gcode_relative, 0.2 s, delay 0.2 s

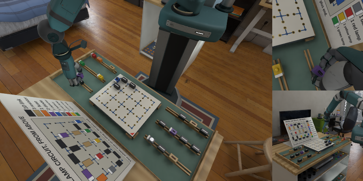R 500 -345 102, -58 -16 -80, 77 21 -60, 11, tips 18 52 119, 23 77 99, 5 79 104. Base. Camera 785 68 599, -53 -20 -83, -43 90 5

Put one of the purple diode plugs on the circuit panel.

G91 G1 X5.5 Y18.1 Z-0.2 A0.5 B0.1 C7.2 S0.0
